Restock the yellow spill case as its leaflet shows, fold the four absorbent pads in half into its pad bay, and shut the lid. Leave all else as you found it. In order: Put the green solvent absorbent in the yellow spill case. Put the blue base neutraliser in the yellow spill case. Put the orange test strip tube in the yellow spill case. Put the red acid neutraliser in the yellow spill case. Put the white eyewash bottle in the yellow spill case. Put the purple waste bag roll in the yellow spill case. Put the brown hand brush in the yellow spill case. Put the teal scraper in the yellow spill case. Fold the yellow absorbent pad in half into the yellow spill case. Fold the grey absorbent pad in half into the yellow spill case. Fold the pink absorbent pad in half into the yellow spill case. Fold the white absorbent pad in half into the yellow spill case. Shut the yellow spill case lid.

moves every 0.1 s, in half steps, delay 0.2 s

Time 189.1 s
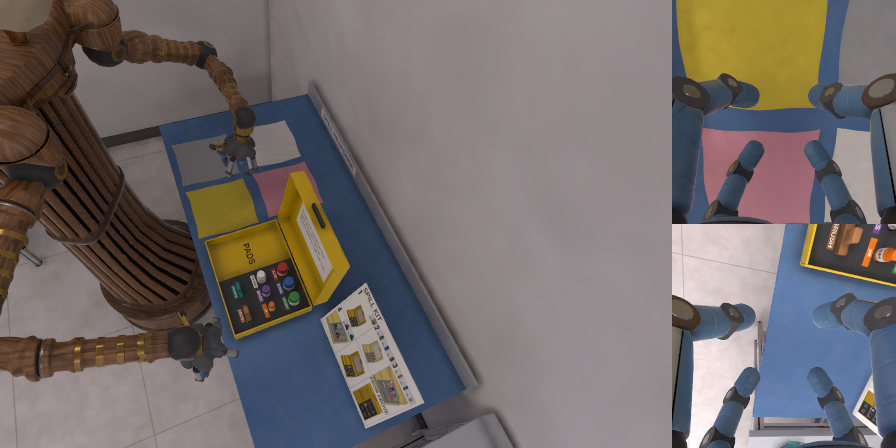C560 R445822317508598516598495483079t500451679i550500679m500549679r450500679e338727297 L437848509481598492408485537069t500545679i544500679m500456679r456500679e398787605

hold
E502500
E519499
E546498
E573497
E585497
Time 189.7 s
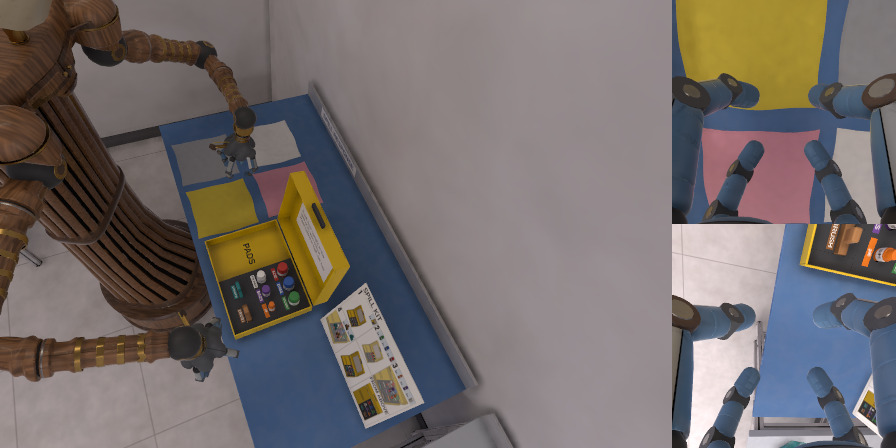C560 R445823317508598516598495483079t500451679i550500679m500549679r450500679e338727297 L437848509481598492408485537069t500545679i544500679m500456679r456500679e398787605

E574497
hold
hold
hold
hold
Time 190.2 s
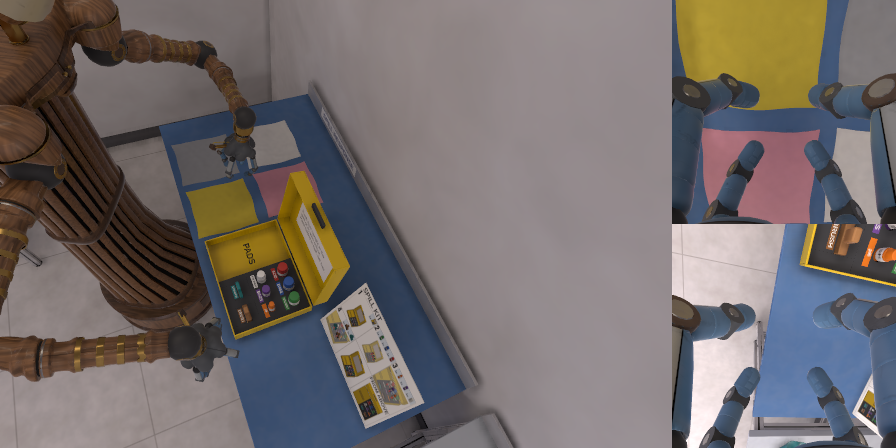C560 R444823317508598516598495483079t500451679i550500679m500549679r450500679e338727297 L437848509481598492408485537069t500545679i544500679m500456679r456500679e398787605

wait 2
R498498502
R497500508 Lt500501500i501500500m500499500r499500500
R496506526498494498500 L500502500
R497512546498490498500t500499500i501500500m500501500 L502506498
R498518562496486498500 L502506496
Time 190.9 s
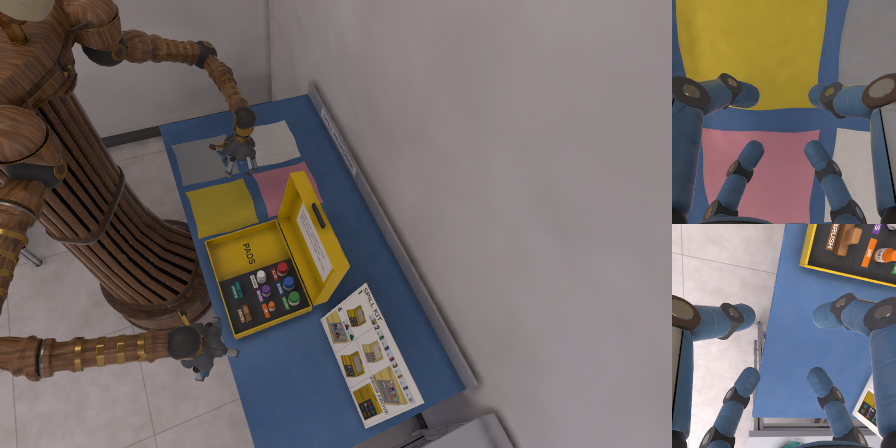C560 R444823318508598516598495484079t500451679i550500679m500549679r450500679e338727297 L437848509481598492408485537070t500545679i545500679m500455679r455500679e398787605

R497522576496482498500t500499500m500502500r499500500e528508502 L502506494t500501500i501500500m500499500r499500500
R498524586496480496500t500499500i501500500e530506502 L504508494
R498524590496480496500t500499500i501500500 L504510494t500502500i502500500m500498500r498500500
R498526592496480496500t500499500 L503510492t500501500
R498526592496480496500t500499500i501500500m500501500r499500500e544516505 L503510492t500502500i502500500m500498500r498500500
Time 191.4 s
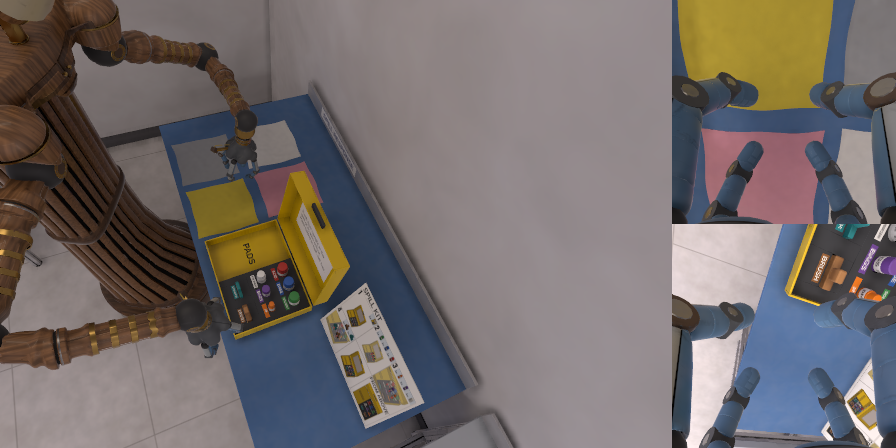C560 R444829337508599514600492499082t500449679i551500679m500551679r449500679e342729297 L439851508481598492408485537073t500546679i546500679m500454679r454500679e399788603

R496526590496480498500 L505510492t500501500
R496526590496480498500t500499500i501500500m500501500r498500500 L505512490t500502500i502500500m500498500r498500500
R496528592496480496500t500499500i501500500m500501500 L507512490
R496530590496478496500t500499500i502500500m500501500 L507514490t500502500i502500500m500498500r498500500
R494528588496478496500t500499500m500501500e561526518 L507516490
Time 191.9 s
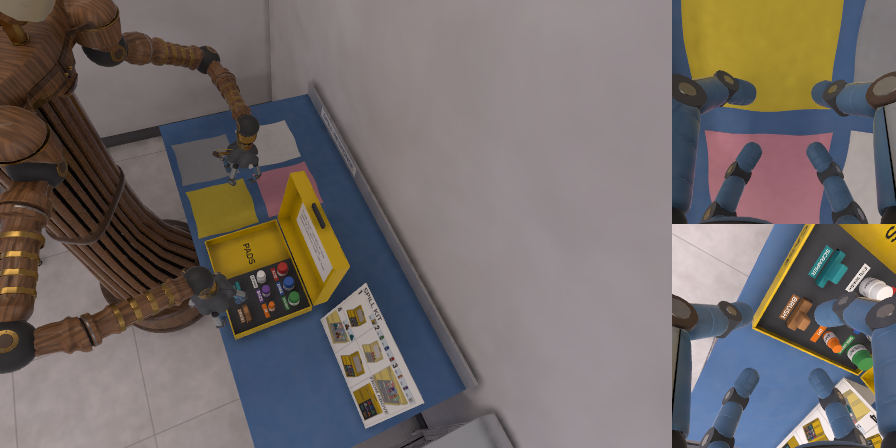C560 R444837361509599511598489519085t500448679i552500679m500552679r448500679e354734299 L441854505481598492408485537077t500549679i549500679m500452679r452500679e401790601

R492526588496480496500i501500500e561520518 L505518488t500502500i502500499m500498499r498500499
R486524587496480496500 L505518488
R480522589496478496500 L503518488t500502500i503500500m500497500r497500500
R470522588496476496500 L503518488
R464520586496476496500 L503520490t500502500i503500500m500497500r497500500
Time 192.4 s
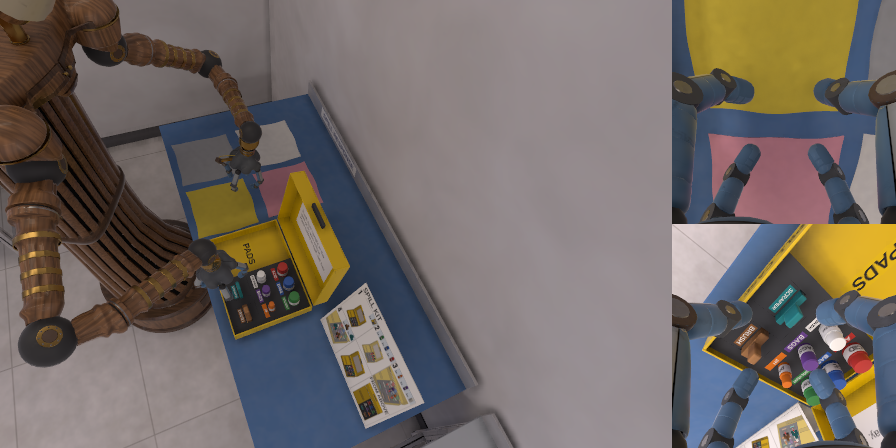C560 R442845385510599509591487538086t500447679i553500679m500553679r447500679e369741303 L443859501481598492408485537082t500551679i551500678m500449679r449500679e403792597

R459518583496476494500 L501520492t500502500
R457516581496478494500e550528529 L499520492i501500500
R459514583496478496500 L497520492
R461512584496476496500 L497522492
R460514584496476496500 L496522494
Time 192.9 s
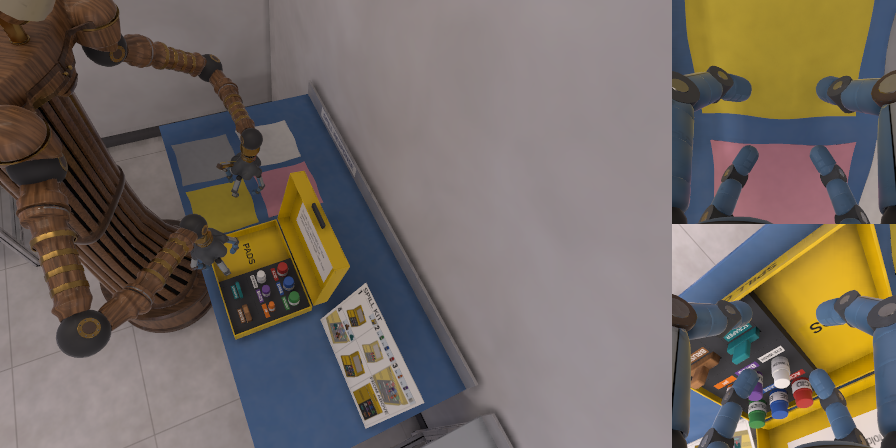C560 R433850408513599508580485558087t500447679i553500679m500553679r447500679e382750310 L443864498481598492408485537088t500554679i554500679m500446679r446500679e404794594

R461514584496476496500 L496520496
R457514581496476496500 L496518496
R457514581496476494500 L496518494
R457516581496476494500e560538564 L494518496
R459518579496476496500e559536572 L492516497
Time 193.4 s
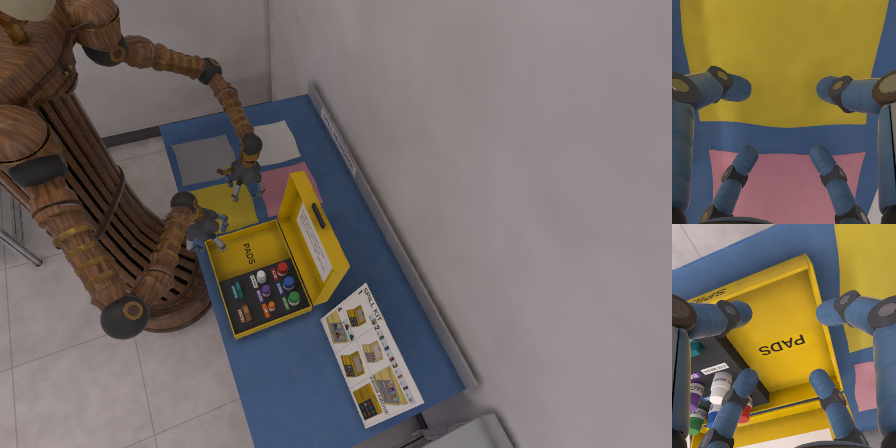C560 R422855430516598507564484575087t500447679i553500679m500553679r447500679e398760323 L443870496481598492408485537088t500554679i554500679m500446679r446500679e403797592

R459516579496478496500e557538578 L492514499
R459518581498480496500e551542583 L492514499500502500500
R461522584498484496500 L492514497
R465526582498486498500 L492514497
R465530580498488498500 L492512497
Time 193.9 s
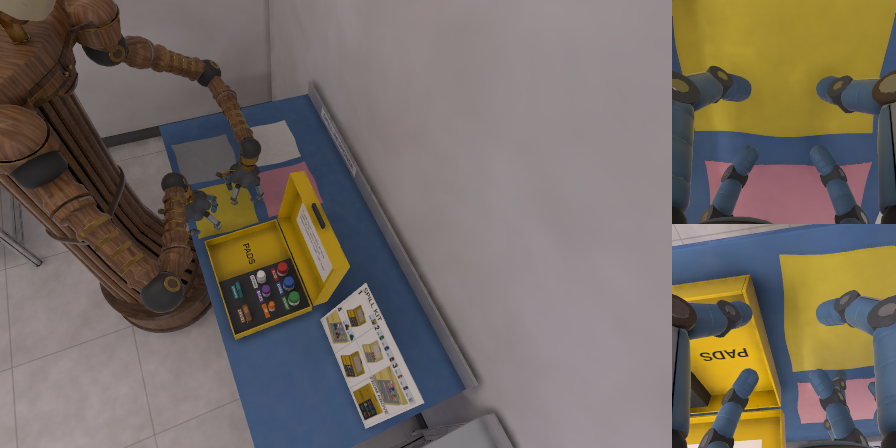C560 R412860453519598508546484587087t500447679i553500679m500553679r447500679e414772344 L442875496481598492409485538088t500554679i554500679m500446679r446500679e402798591

R469534576498490498500 L492512495
R473538572500492500500 L492510495
R482542567500494500500e507536571 L492508495
R487546553500496498500e504530556 L494506498
R492546538e498524538 L492506497e502498500
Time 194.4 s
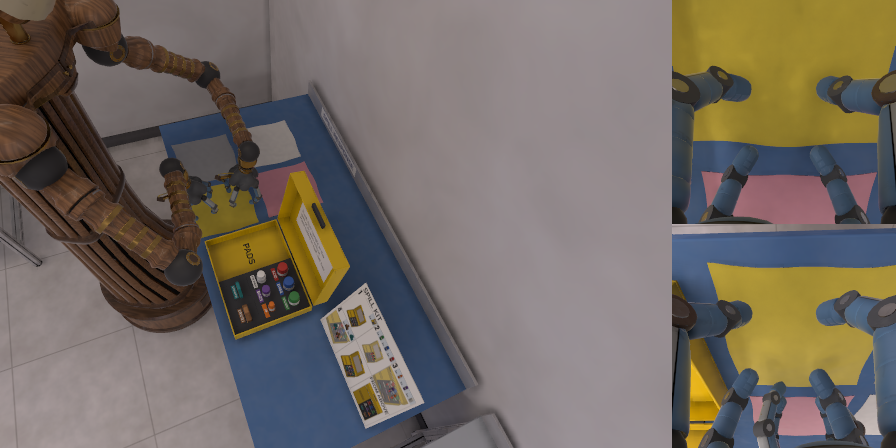C560 R404869474519598507537486592087t500447679i553500679m500553679r447500679e420786368 L440879495481598492409485538088t500554679i554500679m500446679r446500679e401800590

R499544518502498500500 L492506497
R502536504 L494502498
R500518496 L496500498
R498504496
hold
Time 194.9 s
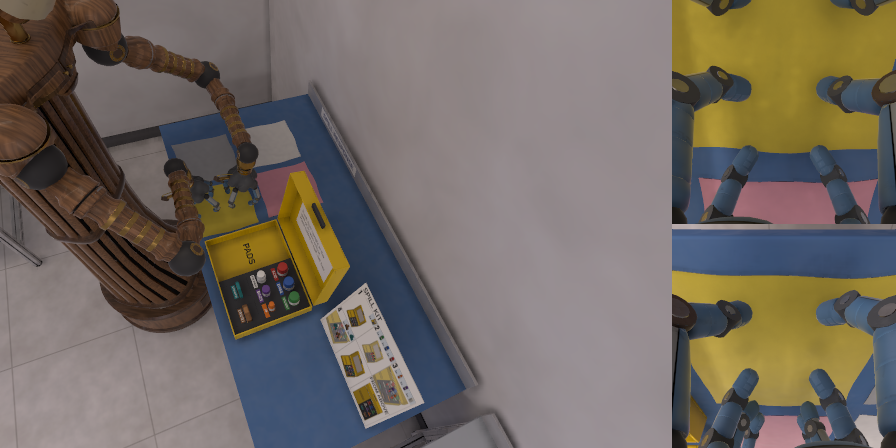C560 R403881481519598508536486592087t500447679i553500679m500553679r447500679e420792378 L439880495481598492409485538088t500554679i554500679m500446679r446500679e401800590

hold
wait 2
R498498496 L496500496
hold
R498500496 L496498496
hold
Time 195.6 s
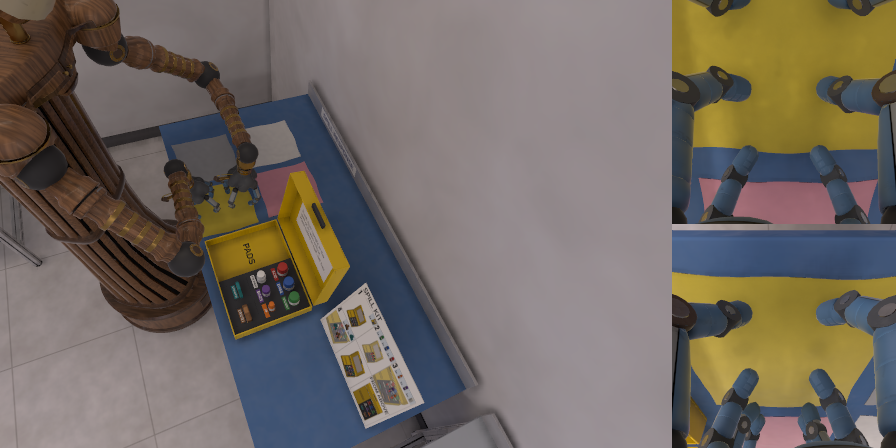C560 R403881481519598508536486592087t500447679i553500679m500553679r447500679e419792378 L439880495481598492409485538088t500554679i554500679m500446679r446500679e401800590

hold
R498506500 L500508500
R496516500 L500516500
R496520500 L498520498
R498520500 L498520498
